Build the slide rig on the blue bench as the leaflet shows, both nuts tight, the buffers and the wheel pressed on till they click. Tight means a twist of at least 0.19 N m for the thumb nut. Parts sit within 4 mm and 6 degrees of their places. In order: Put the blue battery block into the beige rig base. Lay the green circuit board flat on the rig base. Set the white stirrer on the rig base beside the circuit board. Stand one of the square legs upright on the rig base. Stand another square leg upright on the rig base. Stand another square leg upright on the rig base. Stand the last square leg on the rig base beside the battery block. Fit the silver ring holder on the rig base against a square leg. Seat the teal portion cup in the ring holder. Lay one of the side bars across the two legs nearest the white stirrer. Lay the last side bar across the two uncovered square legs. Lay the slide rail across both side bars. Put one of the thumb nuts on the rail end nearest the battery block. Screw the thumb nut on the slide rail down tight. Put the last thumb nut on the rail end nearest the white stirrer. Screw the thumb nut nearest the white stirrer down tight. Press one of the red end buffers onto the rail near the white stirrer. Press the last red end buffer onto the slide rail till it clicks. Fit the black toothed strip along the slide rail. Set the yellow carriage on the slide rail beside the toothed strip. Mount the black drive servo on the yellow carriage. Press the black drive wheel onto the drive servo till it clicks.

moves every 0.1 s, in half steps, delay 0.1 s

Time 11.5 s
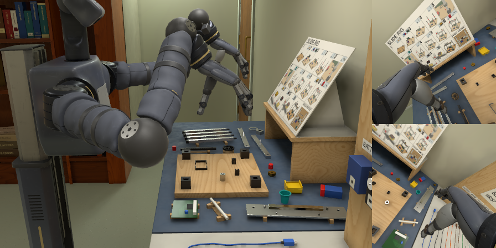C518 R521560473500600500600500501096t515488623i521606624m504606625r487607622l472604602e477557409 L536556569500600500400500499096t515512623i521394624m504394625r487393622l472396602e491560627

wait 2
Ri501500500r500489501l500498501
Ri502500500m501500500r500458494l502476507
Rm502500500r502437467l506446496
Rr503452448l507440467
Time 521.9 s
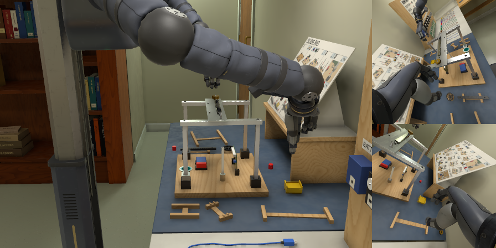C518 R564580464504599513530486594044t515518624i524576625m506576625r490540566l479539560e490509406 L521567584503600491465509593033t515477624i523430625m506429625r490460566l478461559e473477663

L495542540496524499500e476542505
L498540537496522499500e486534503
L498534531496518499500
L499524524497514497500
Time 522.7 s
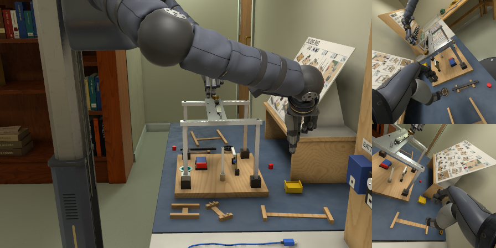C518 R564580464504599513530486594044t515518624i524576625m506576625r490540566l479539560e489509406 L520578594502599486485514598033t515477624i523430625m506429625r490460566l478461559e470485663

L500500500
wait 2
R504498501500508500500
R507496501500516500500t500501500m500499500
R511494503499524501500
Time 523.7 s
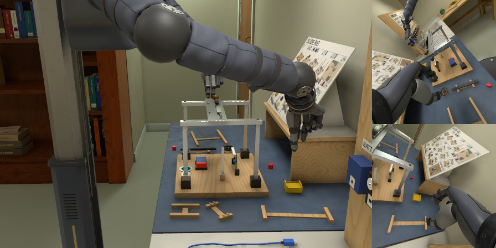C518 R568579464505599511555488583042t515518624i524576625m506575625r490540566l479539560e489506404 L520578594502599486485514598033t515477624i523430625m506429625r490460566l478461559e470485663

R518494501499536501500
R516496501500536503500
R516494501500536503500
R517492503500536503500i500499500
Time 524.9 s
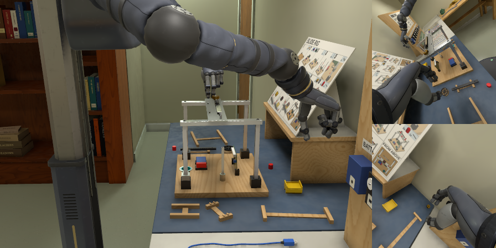C518 R581575465508600506598492515039t515519624i524574626m506574625r490540566l479539560e493510408 L520578594502599486485514598033t515477624i523430625m506429625r490460566l478461559e470485663

R521500495503536500500
R523496494503536500500
R521496495504536501500
R523496497504536501500
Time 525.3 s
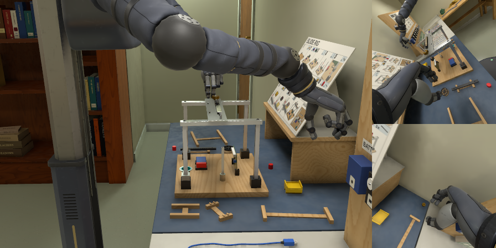C518 R586574464509599506599492488040t515519624i524574626m506574625r490540566l479539560e496513413 L520578594502599486485514598033t515477624i523430625m506429625r490460566l478461559e470485663

R523500497503536500500
R521500495503536500500
R521498495503536500500t500501500i500499500m500499500
R521496495501534501500
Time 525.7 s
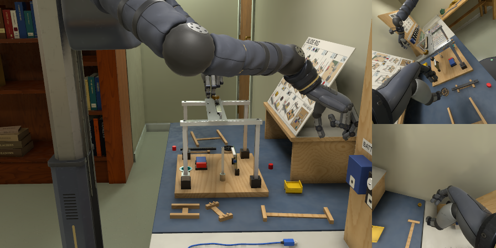C518 R591574463510599507592493461039t515519624i524574626m506574625r490540566l479539560e501517419 L520578594502599486485514598033t515477624i523430625m506429625r490460566l478461559e470485663

R521496495501534501500e527504532
R521496495503536500500e529502534
R523496497503536500500
R524498495503536500500
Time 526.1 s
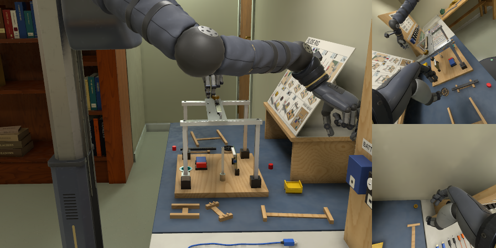C518 R595573462512599506578495438038t515520624i524573626m506573625r490540566l479539560e506518426 L520578594502599486485514598033t515477624i523430625m506429625r490460566l478461559e470485663

R523498494503536500500
R520496494503532500500
R515496496501526501500
R511496497501518501500
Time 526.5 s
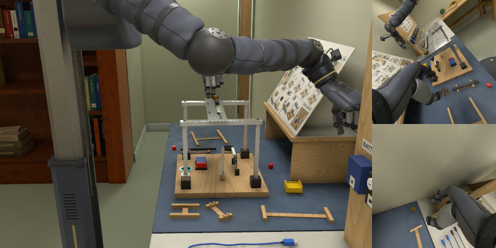C518 R600573461513599506560497420038t515520624i524573626m506573625r490540566l479539560e511519434 L520578594502599486485514598033t515477624i523430625m506429625r490460566l478461559e470485663

R507498498503512500500
R503498497500506500500
hold
hold
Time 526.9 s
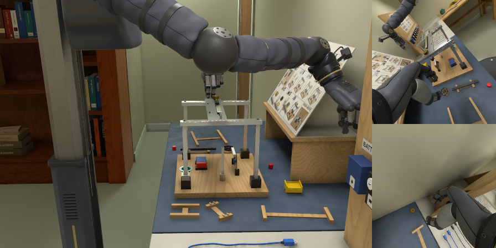C518 R602572460513599505554498416038t515520624i524573626m506573625r490540566l479539560e513519437 L520578594502599486485514598033t515477624i523430625m506429625r490460566l478461559e470485663

hold
R500502500
R500506500
R499510501e500508497 Le493508502
R499516501e501514496 L500498500e489514503
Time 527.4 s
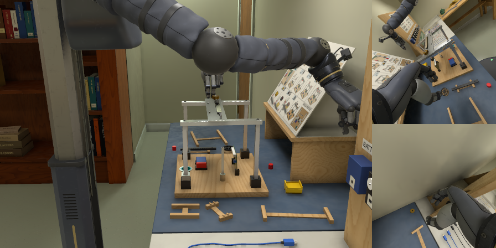C518 R601574460513599505554498416038t515520624i524573626m506573625r490540566l479539560e513519437 L520578594502599486485514598033t515477624i523430625m506429625r490460566l478461559e469486663

R499518499e500520497 Le487516504
R501522499e499524499 Le487516504
R500528500e500528500 Le486520503
R500532500e500532500 Le482524505
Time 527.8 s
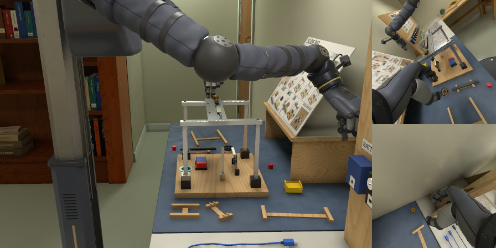C518 R601579460513599505554498416038t515520624i524573626m506573625r490540566l479539560e513525436 L520578594502599486485514598033t515477624i523430625m506429625r490460566l478461559e466490664

R500534500e500536500 Le482526505
R500538500e500540500 Le482530505
R500540500e500540500 Le479534505
R500540500e500540500 Le480534503
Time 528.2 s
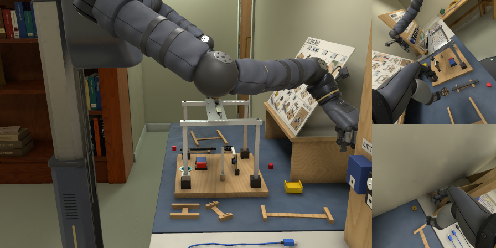C518 R602587460513599505554498416038t515520624i524573626m506573625r490540566l479539560e513533436 L520578594502599486485514598033t515477624i523430625m506429625r490460566l478461559e462496665

R500542500e500542500 Le480534503
R500544500e499544499 Le480538503
R500544500e499544499 Le482540502
R500540500e499542499 Le483540503
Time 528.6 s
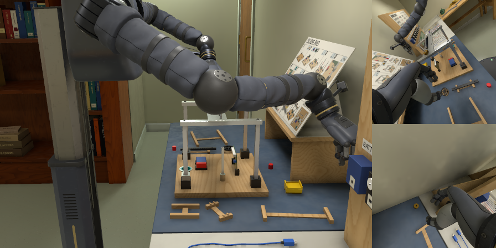C518 R602597460513599505554498416038t515520624i524573626m506573625r490540566l479539560e513543436 L520578594502599486485514598033t515477624i523430625m506429625r490460566l478461559e458504666

R499540499e499542499 Le484540502
R499538499e499540499 Le487538502
R500536500e500536500 Le490534502
R500532500e500532500 Le492530500
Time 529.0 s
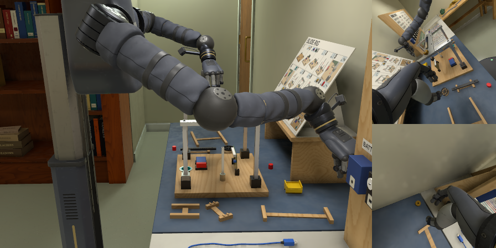C518 R601605460513599505554498416038t515520624i524573626m506573625r490540566l479539560e513551436 L520578594502599486485514598033t515477624i523430625m506429625r490460566l478461559e455513666

R500530500e500530500 Le493528502
R500526500e500526500 L500502500e494524500
R500520500e500520500 Le497520500
R500514500e500516500
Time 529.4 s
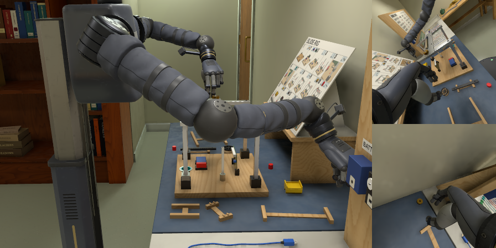C518 R602611460513599505554498416038t515520624i524573626m506573625r490540566l479539560e513557436 L520578594502599486485514598033t515477624i523430625m506429625r490460566l478461559e454518666

R500510500e500512500
hold
R500502500
hold
hold
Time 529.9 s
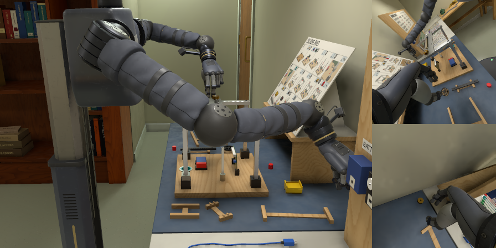C518 R602612460513599505554498416038t515520624i524573626m506573625r490540566l479539560e513558436 L520578594502599486485514598033t515477624i523430625m506429625r490460566l478461559e453520666

R500502500
R506506497
R514510494
R521514493
R527520490
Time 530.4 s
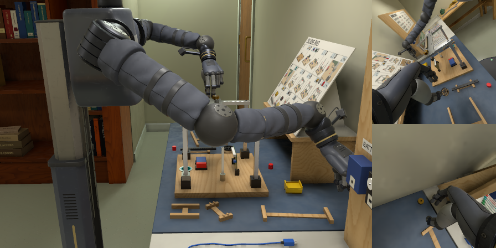C518 R604614460512599505554498416038t515520624i524573626m506573625r490540566l479539560e514558439 L520578594502599486485514598033t515477624i523430625m506429625r490460566l478461559e453520666

R530522490
R530520493
R528522491
R527526490i500499500
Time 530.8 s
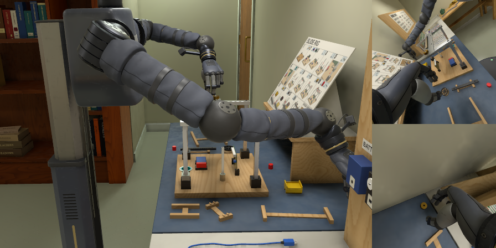C518 R610619458512599505554498416038t515520624i524573626m506573625r490540566l479539560e517558445 L520578594502599486485514598033t515477624i523430625m506429625r490460566l478461559e453520666

R521526493t500501500
R515524496
R508518497
R504510499
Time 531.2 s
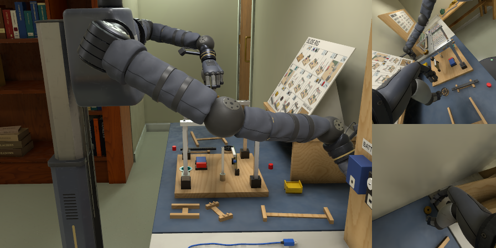C518 R614624456512599505554498416037t515521624i524572626m506573625r490540566l479539560e519558451 L520578594502599486485514598033t515477624i523430625m506429625r490460566l478461559e453520666

R503504500
hold
hold
hold
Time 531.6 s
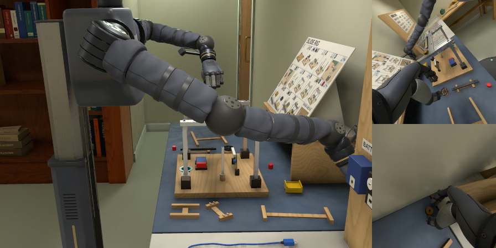C518 R615625456513599505554498416037t515521624i524572626m506573625r490540566l479539560e520558452 L520578594502599486485514598033t515477624i523430625m506429625r490460566l478461559e453520666

R499504499m500499500
R500508500i500499500
R500510503i500499500
R500512503
R500512503t500501500
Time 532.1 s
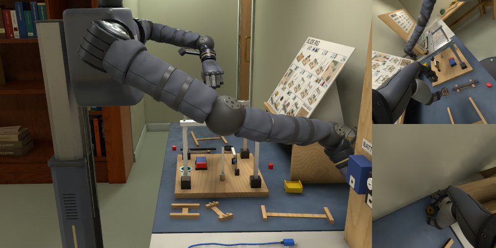C518 R615627456513599505554498416036t515521624i523571626m506572625r490540566l479539560e520559454 L520578594502599486485514598033t515477624i523430625m506429625r490460566l478461559e453520666

R501510501
R501506501
R501504501
hold
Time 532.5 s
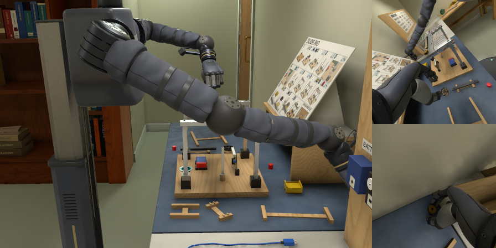C518 R615629457512599505554498416035t515522624i523571625m506572625r490540566l479539560e520559456 L520578594502599486485514598033t515477624i523430625m506429625r490460566l478461559e453520666

hold
hold
Rt500505500i500495500m500495500
hold
Rt500505500i500494500m500495500
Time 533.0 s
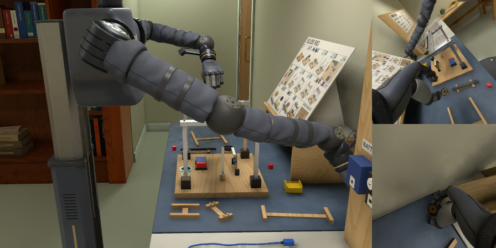C518 R615629457513599505554498416027t515525624i524567626m506568625r490540566l479539560e520559456 L520578594502599486485514598033t515477624i523430625m506429625r490460566l478461559e453520666

Rt500504500i500494500m500495500
Rt500504500i500494500m500495500
Rt500504500i500494500m500495500
Rt500501500i500498500m500499500
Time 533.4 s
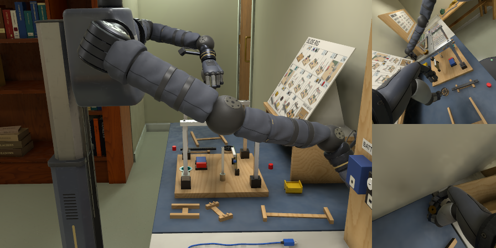C518 R615629457513599505554498416019t515528625i524562626m506563626r490540566l479539560e520559456 L520578594502599486485514598033t515477624i523430625m506429625r490460566l478461559e453520666

Rt500505499i499497499m500498499r500500499l500500499
Rt501510497i499496498m500497498r500500497l500500497
Rt501511497i499495498m500496498
Rt501511497i499494498m500495498r500500497l501500497
Ri499493498m500494498r500500497
Rr500500497l501500498
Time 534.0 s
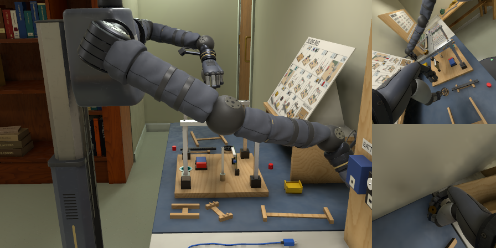C518 R615629457513599505554498416018t515530624i524561626m507563625r490540563l479539556e520559456 L520578594502599486485514598033t515477624i523430625m506429625r490460566l478461559e453520666

Rr500500497l500500498
hold
R500496500r500501497l500500498
R500490500
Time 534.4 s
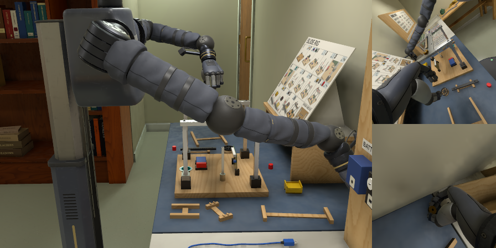C518 R615629457513599505554498416017t515529624i524561625m507563625r490540560l479539554e520559456 L520578594502599486485514598033t515477624i523430625m506429625r490460566l478461559e453520666

R499484501
R496478501r499501498l500501499
R492474503
R487474504
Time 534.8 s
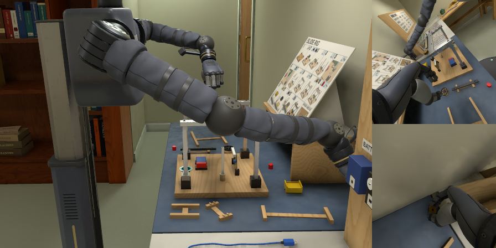C518 R614624457513599505554498416017t515529624i524561625m507563625r490541557l479540552e519558452 L520578594502599486485514598033t515477624i523430625m506429625r490460566l478461559e453520666

R485476504r500502499l500501499
R485478504e493494470
R485478504
R485476504
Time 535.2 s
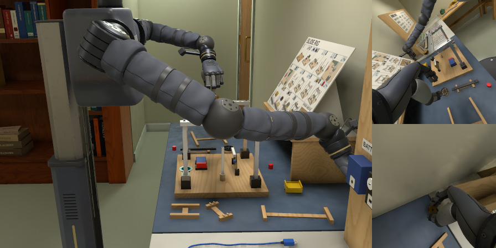C518 R611619458513599505554497416017t515529624i524561625m507563625r490543556l478541551e518558445 L520578594502599486485514598033t515477624i523430625m506429625r490460566l478461559e453520666

R486478506
R490480504
R493486504
R493490502
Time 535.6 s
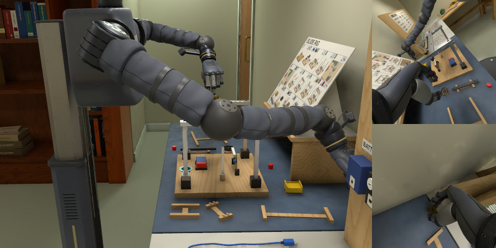C518 R609615459513599505554497416017t515529624i524561625m507563625r490543556l478541551e516557442 L520578594502599486485514598033t515477624i523430625m506429625r490460566l478461559e453520666

hold
R499498499
hold
hold
hold
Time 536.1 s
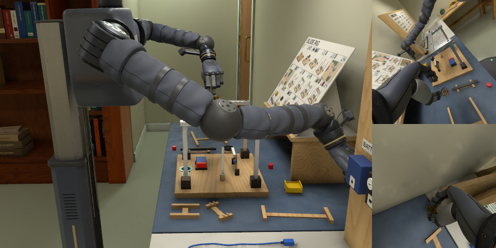C518 R608614459513599505554498416017t515529624i524561625m507563625r490543556l478541551e516557442 L520578594502599486485514598033t515477624i523430625m506429625r490460566l478461559e453520666

R499498501
R499494501e500494500 Le500494500
R500490500e500488500 L499502499
R500484500e500484500 Le503484500
R500480500e500480500 Le506480500
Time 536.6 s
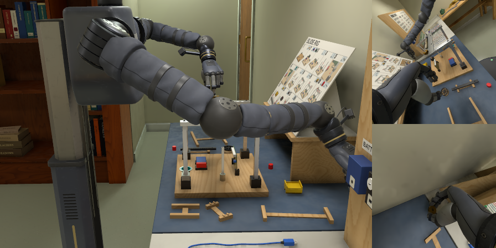C518 R608612460513599505554498416017t515529624i524561625m507563625r490543556l478541551e516555442 L520578594502599486485514598033t515477624i523430625m506429625r490460566l478461559e454518666

R500474500e500474500 Le506474500
R500470500e500470500 Le508472500
R500466500e500468500 Le510468498
R500464500e500466500 Le510468498
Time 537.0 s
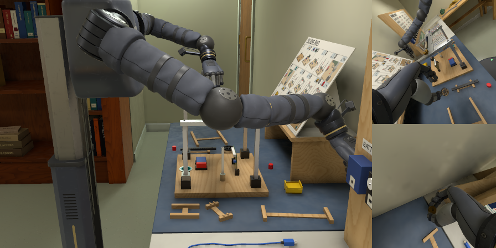C518 R608606460513599505554498416017t515529624i524561625m507563625r490543556l478541551e516549442 L520578594502599486485514598033t515477624i523430625m506429625r490460566l478461559e456511666

R500462500e499464499 Le510468498
R499458499e499462499 Le513468498
R499456499e499460499 Le516464498
R500458500e500458500 Le517462497
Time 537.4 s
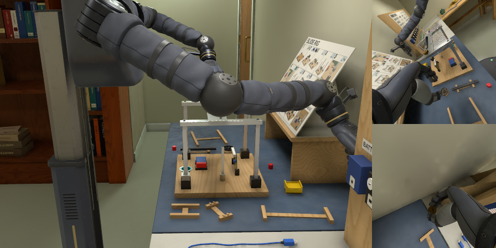C518 R608597459513599505554498416017t515529624i524561625m507563625r490543556l478541551e516541441 L520578594502599486485514598033t515477624i523430625m506429625r490460566l478461559e459504666

R500458500e500458500 Le517464497
R500456500e500458500 Le517464497
R500458500e500458500 Le520464497
R500460500e500460500 Le520466497
